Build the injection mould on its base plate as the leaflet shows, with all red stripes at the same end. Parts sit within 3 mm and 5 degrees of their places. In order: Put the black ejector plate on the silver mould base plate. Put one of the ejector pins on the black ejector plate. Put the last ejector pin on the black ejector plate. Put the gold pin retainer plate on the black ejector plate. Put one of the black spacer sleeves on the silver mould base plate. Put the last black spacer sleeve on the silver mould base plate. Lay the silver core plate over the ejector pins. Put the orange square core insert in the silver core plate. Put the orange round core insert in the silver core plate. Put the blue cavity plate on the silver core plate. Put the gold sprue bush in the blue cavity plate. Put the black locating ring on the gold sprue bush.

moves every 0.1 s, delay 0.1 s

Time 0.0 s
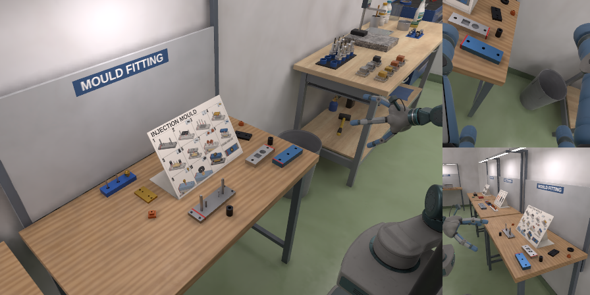C537 R645670525444550566582525552160t500407658i593500658m500593658r407500658e680636415

hold
R500497500
R500490500e500491500
R500482500e500482500
R500477500e500478500
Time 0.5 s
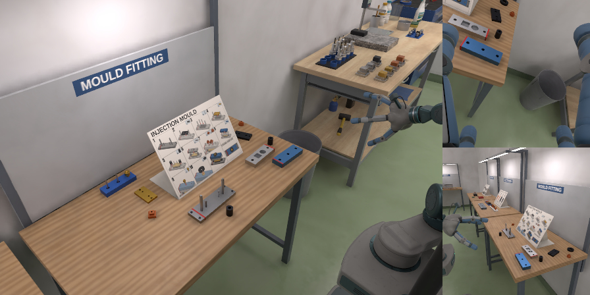C537 R645665525443550566582525552160t500407658i593500658m500593658r407500658e680632415

R500476500e500479500
R500477500e500479500
R500481500e500479500
R500488500e500482500
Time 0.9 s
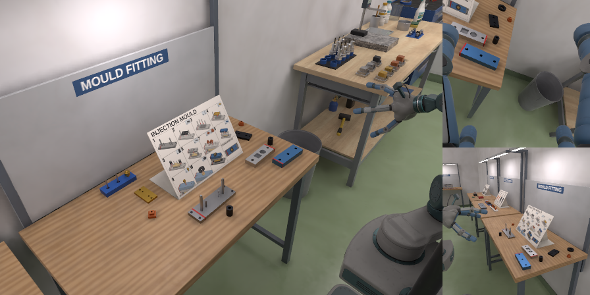C537 R645656524444550566582525552160t500407658i593500658m500593658r407500658e680623415

hold
hold
hold
hold
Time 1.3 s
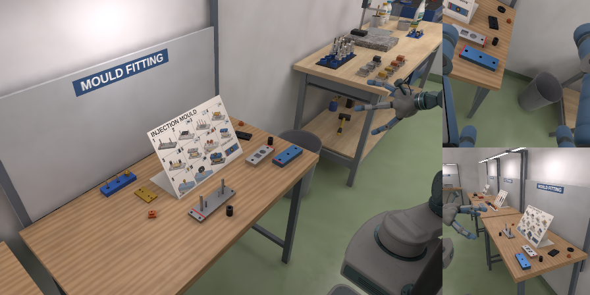C537 R645655524443550566582525552160t500407658i593500658m500593658r407500658e680621415

hold
B501500502
B506500510
B513500523
R497501502 B520501536
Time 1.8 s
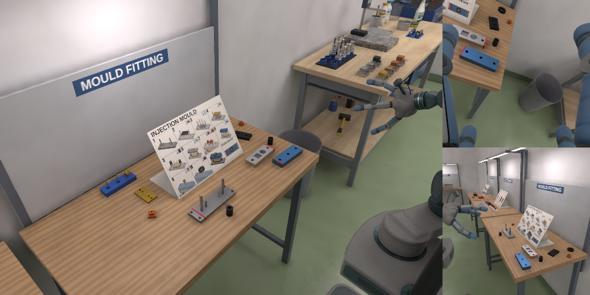C537 R642654525442550565581525553160t500407658i593500658m500593658r407500658e678621418

B525501547
B531502555
B535502563
R498500500 B539502568
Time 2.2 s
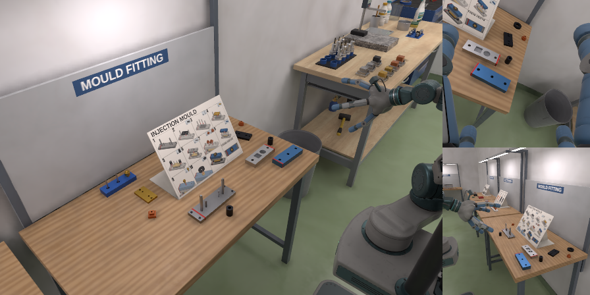C537 R615655530433550555572525565160t500407658i593500658m500593658r407500658e667621430

B541503572
B542503574
B541503572
B539503569
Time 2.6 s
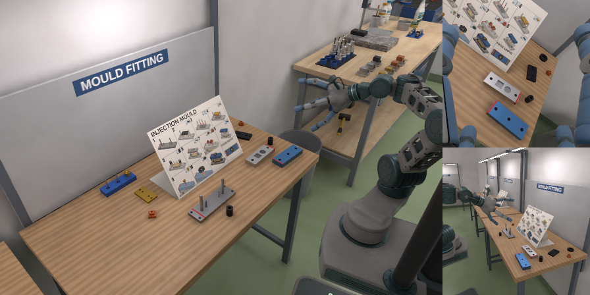C537 R576655529422550538555525580160t500407658i593500658m500593658r407500658e649621443

B537503565
B533502557
B528502547
R502499500 B523501538
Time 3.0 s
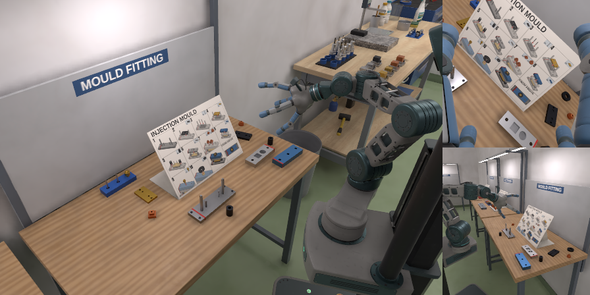C537 R543655521416550522539525589160t500407658i593500658m500593658r407500658e633621451

B516501527
B509501516
R502500500 B505501506
B512500501
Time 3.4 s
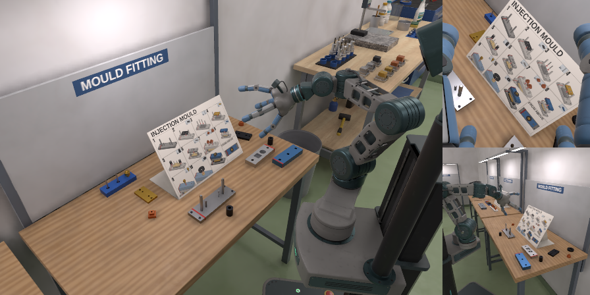C537 R532655517415550516532525591160t500407658i593500658m500593658r407500658e627621452

R500500501 B526500500
B540500500
B549500499
B554500499
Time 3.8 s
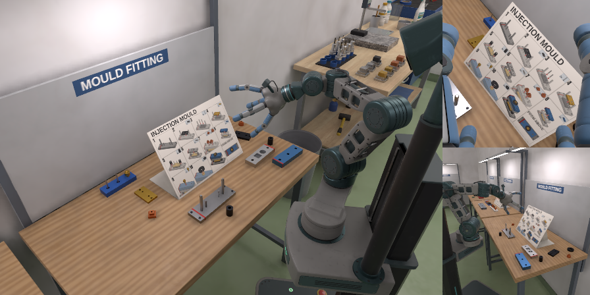C537 R518655518415550516532525592160t500407658i593500658m500593658r407500658e611621455

B554500499
B550500499
B541500499
B528500500
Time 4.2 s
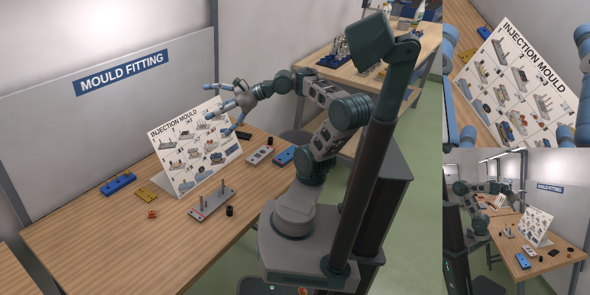C537 R495655522415550516532525592160t500407658i593500658m500593658r407500658e589621458

R502499499 B513500500
hold
hold
hold
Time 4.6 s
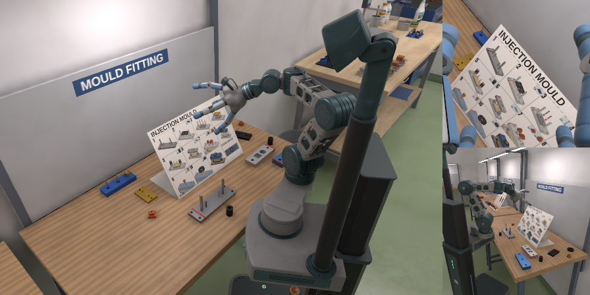C537 R491654522415550517532525591160t500407658i593500658m500593658r407500658e586621458

hold
hold
hold
hold
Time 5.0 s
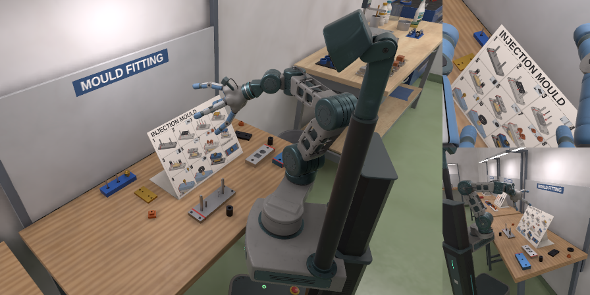C537 R490655522415550516532525592160t500407658i593500658m500593658r407500658e586621458

hold
hold
R509500504500502500500t500509500i491500500m500491500r509500500
R518501511500505499500t500512500i488500500m500488500r512500500
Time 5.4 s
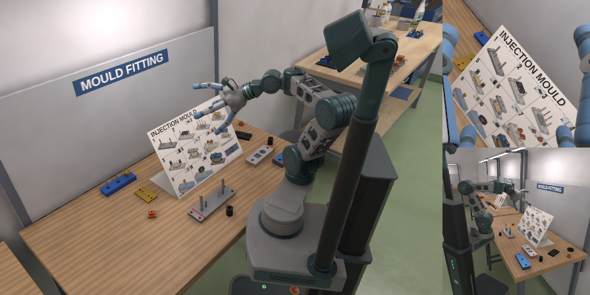C537 R491655522415550516532525592160t500407658i593500658m500593658r407500658e586621457

R518500527499509497500t500511500i489500500m500489500r511500500
R513500543498512496500t500511499i490500499m500490499r510500499
R511499552498514494500t500511500i490500500m500489500r511500500
R515496554499515493500t500511500i489500500m500489500r511500500
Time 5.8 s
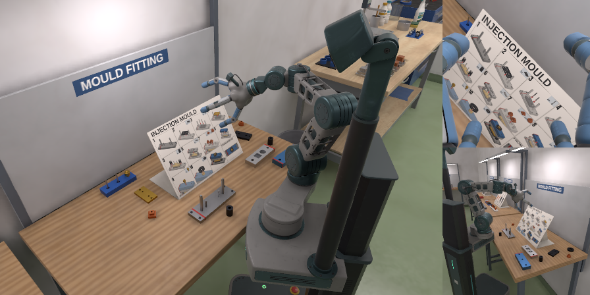C537 R498655536420554527546525585135t500424658i578500658m500578658r422500658e582619461

R518494554499515493500t500512500i489500500m500489500r511500500
R521496554498515493500t500511500i489500500m500489500r511500500
R524501552498516492500t500511500i489500500m500489500r511500500
R527506549499516491500t500505500i490500500m500490500r510500500
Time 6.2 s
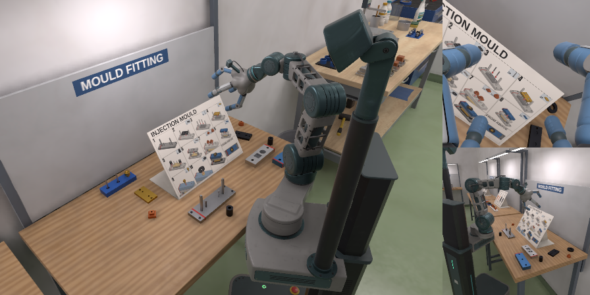C537 R507653560434563541566521572107t500438658i565500658m500564658r436500658e576616472

R528515545499515491500t500503500i496500500m500496500r504500500e492498518
R529524542499514491500e493498517
R529532536499513491500t500506499i493500499m500493499r507500499
R527539530499512492500t500501500i499500500m500499500r501500500
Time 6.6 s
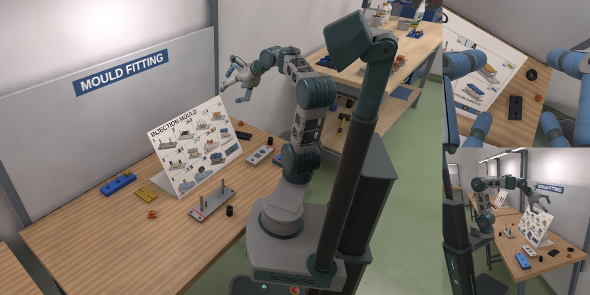C537 R520662580453572552582513556096t500443658i559500658m500558658r442500658e573615480

R526545526500510492500i499500500m500499500r501500500
R526547522500509492500
R524547518499509493500
R520544515499508494500
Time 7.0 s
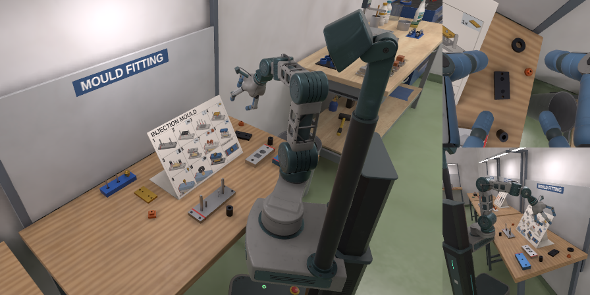C537 R531681591469577556590504544093t500444658i556500658m500556658r444500658e569615488

R517536511500506495500
R512526507500504496500
R506513502
R501504500
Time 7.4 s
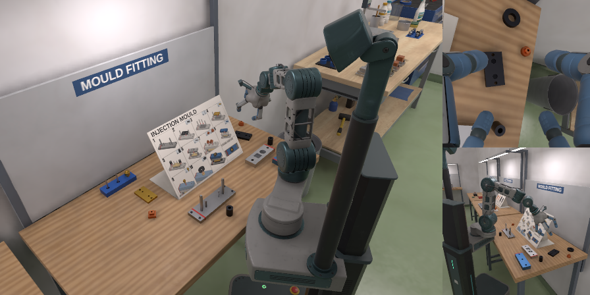C537 R538695596479579557593499537093t500444658i556500658m500556658r444500658e567616494

hold
hold
R497507507495500498500
R494514514489500495500
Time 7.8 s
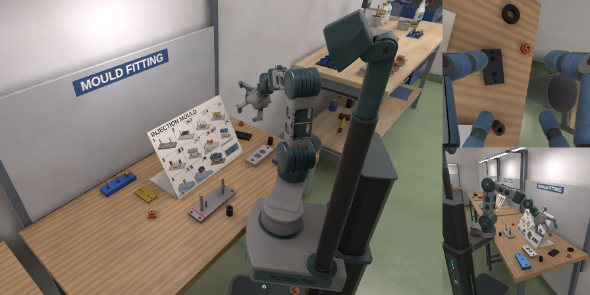C537 R538696596479580556593499536093t500444658i556500658m500556658r444500658e566616496

R490523521482500493500
R488529524478499491500
R488533523477499491500
R490535520477500491500
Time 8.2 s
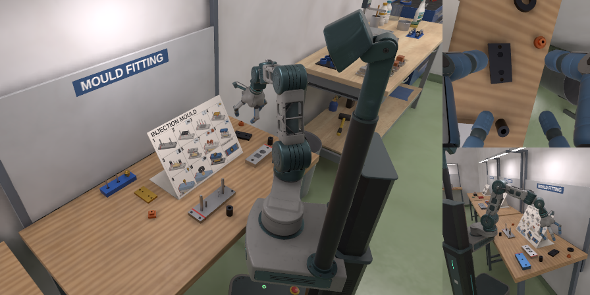C537 R534707604488594531593499538093t500444658i556500658m500556658r444500658e555624520

R493534514479500491500
R495533509482500493500
R498531505489500496500
R500529502e497519514
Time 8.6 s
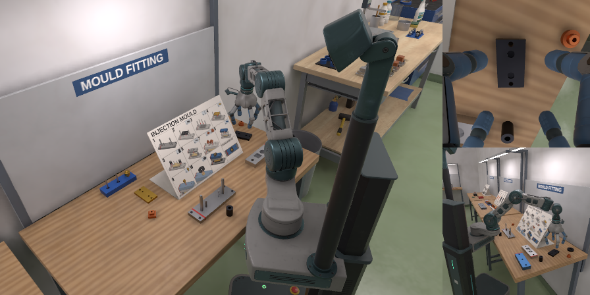C537 R531722609499600502592500538093t500444658i556500658m500556658r444500658e546641539

R500525500e502510506
R500523499
R500520500
R500517500500500500500
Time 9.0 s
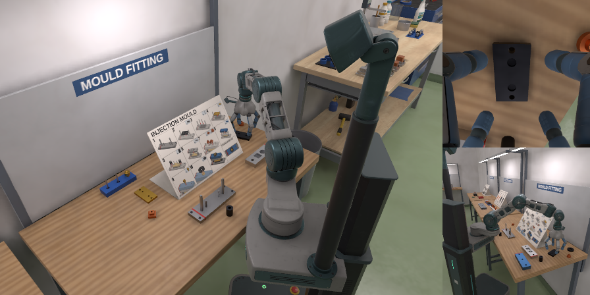C537 R532733609500600500592500538093t500444658i556500658m500556658r444500658e546645542

R500512500
R500508500
R500504500
hold
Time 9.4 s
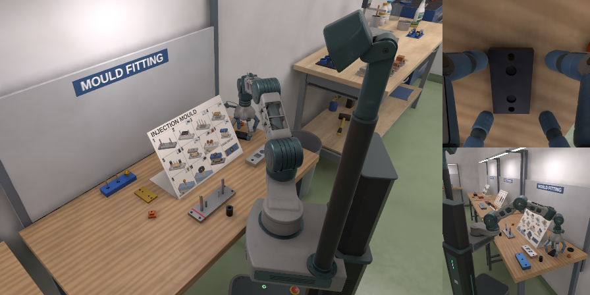C537 R532738609500600500592500538093t500444658i556500658m500556658r444500658e546647543

hold
hold
R500501500
R500503500
R500505500
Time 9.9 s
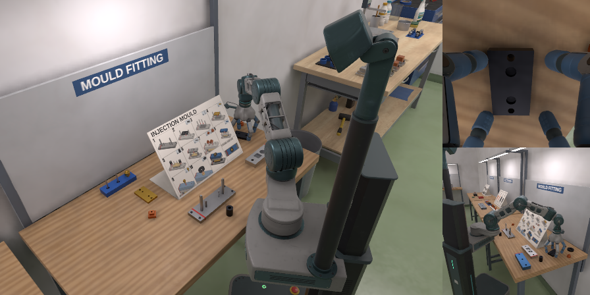C537 R532738609500600500592500538093t500444658i556500658m500556658r444500658e546647543

R500506500
R500506500
R500506500
R500500500
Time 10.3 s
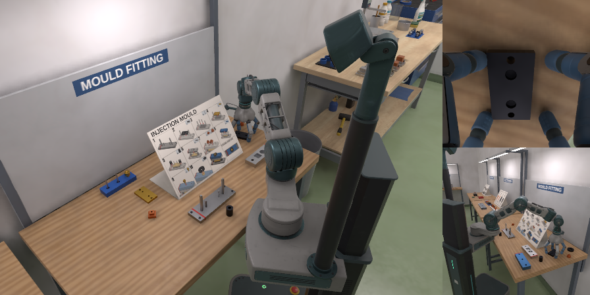C537 R531740609500600500592500538093t500444658i556500658m500556658r443500657e546648543

Rm500501500
hold
hold
hold
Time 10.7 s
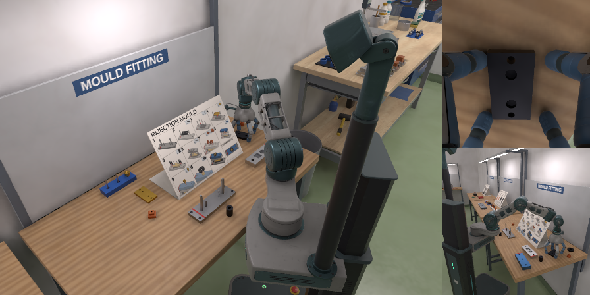C537 R531740609500600500592500538094t500444658i556500658m500556658r443500658e546647543

hold
Rt500505500i495500500m500495500
hold
R500501500t500501500i495500500m500495500
Rt500499500i495500500m500495500
Ri495500500m500495500
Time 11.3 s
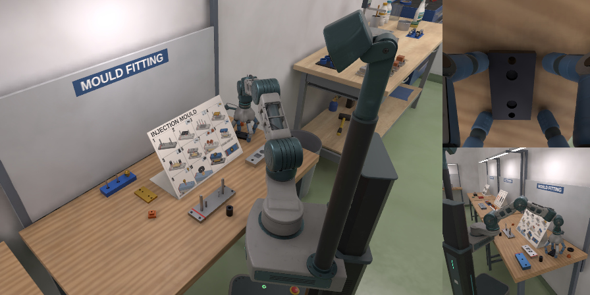C537 R531740609500600500592500538087t500446658i551500658m500552658r443500658e546647543

Ri495500500m500495500
R500501500i495500500m500495500
Ri495500500m500495500
Ri494500500m500495500
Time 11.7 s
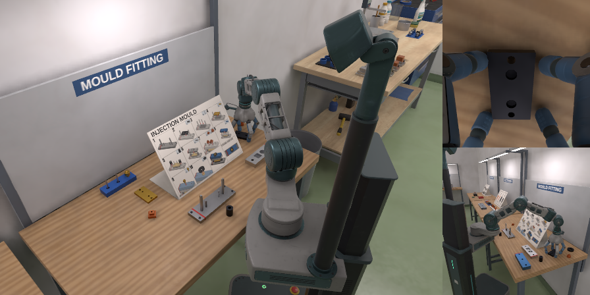C537 R532740609500600500592500538083t500445658i546500658m500547658r443500658e546647543

Ri494500500m500494500
Ri494500500m500494500
Ri494500500m500494500
Ri494500500m500494500
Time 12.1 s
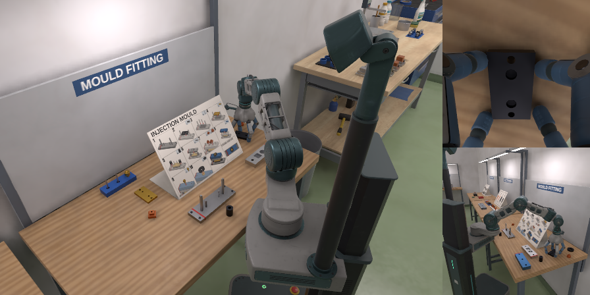C537 R532740609500600501592500538078t500445658i540500658m500542658r443500658e546647543

Ri499500500m500494500
Rm500494500
Rt500504499i493500498m500495498r505500499
Rt500514497i479500492m500482493r521500496
Rt500523495i467500486m500469486r535500492
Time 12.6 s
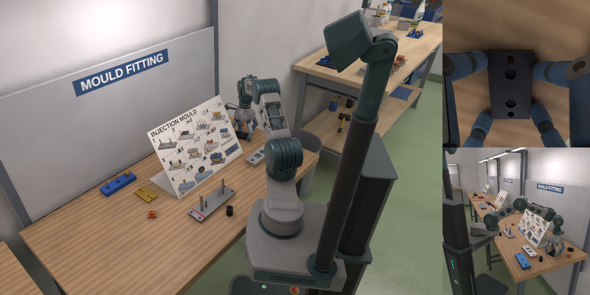C537 R532740609500600501592500538070t500446657i537500657m500536657r445500657e546647543

Rt500526494i463500483m500465483r539500489
Ri464500483
Rt500524494
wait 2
R500490500500499500500
R502478499500497500500
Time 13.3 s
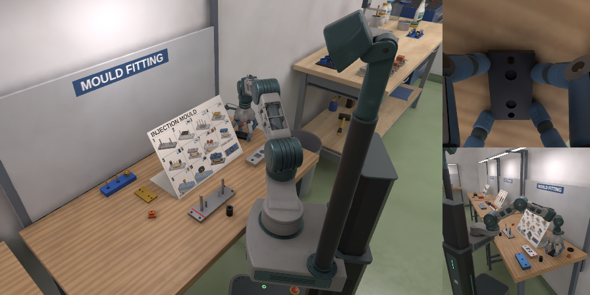C537 R532739609500600500592500539068t500448657i536500657m500535657r447500657e546647543

R508463497501495500500
R516454493500493500500
R524455484500491500500
R527461474500489500500
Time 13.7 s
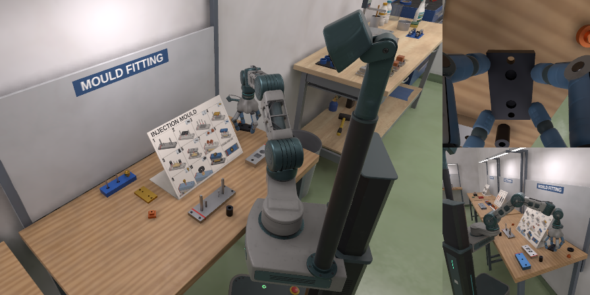C537 R538722605500600501588499548068t500448657i536500657m500535657r447500657e550637536

R520469462499488500500
R508475453499488500500e517470459
R496482448499487500500
R489485446499486500500
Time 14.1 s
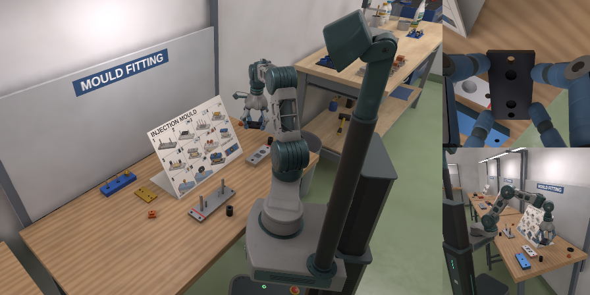C537 R543711587500600501577499563068t500448657i536500657m500535657r447500657e558624519

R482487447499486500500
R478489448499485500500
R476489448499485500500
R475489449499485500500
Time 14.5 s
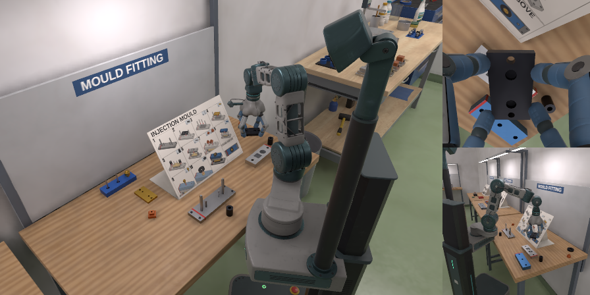C537 R534707564500600502561499579068t500448657i536500657m500535657r447500657e559617500

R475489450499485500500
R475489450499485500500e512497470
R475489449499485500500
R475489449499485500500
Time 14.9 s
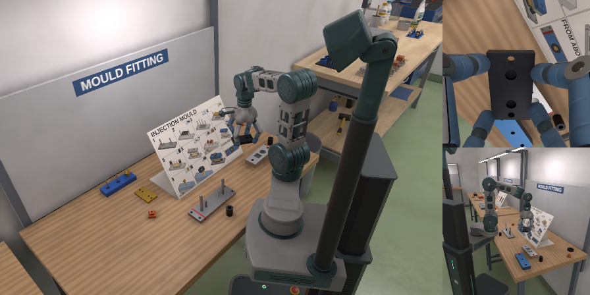C537 R524702542500600502542498591068t500448657i536500657m500535657r447500657e564615485

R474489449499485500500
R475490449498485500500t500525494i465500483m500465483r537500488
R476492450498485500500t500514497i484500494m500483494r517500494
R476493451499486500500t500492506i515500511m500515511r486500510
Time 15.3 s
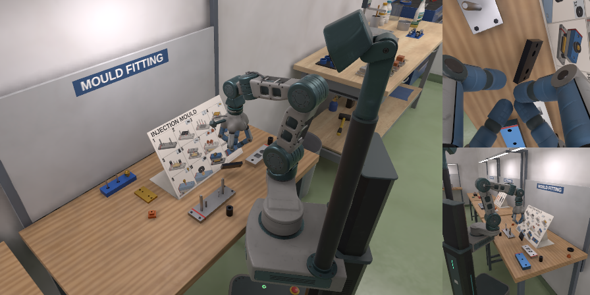C537 R514698521500600502521498598014t500476650i509500647m500509647r485500646e570617478

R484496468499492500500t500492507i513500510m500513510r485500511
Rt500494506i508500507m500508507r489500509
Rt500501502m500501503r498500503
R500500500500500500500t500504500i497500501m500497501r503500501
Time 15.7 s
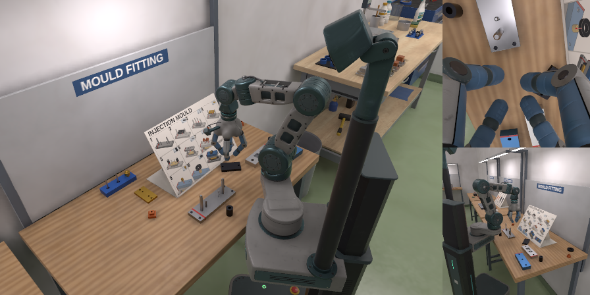C537 R510697513500600501514499599032t500469658i520500657m500520657r472500657e572619478

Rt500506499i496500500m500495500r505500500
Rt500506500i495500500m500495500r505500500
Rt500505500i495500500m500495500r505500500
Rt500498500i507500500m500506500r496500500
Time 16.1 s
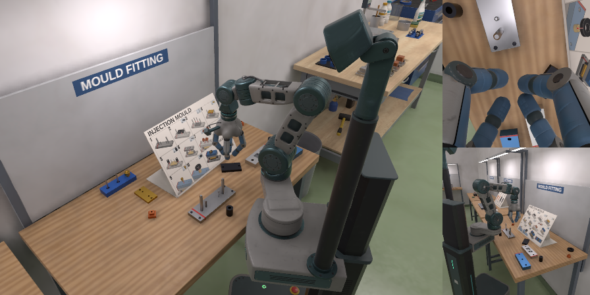C537 R510697513500600502514498599020t500475657i515500657m500514658r477500657e572619478

Rt500485500i525500500m500525500r483500500
Rt500473500i536500500m500537500r471500500
Rt500473500i533500500m500534500r472500500
Rm500521499
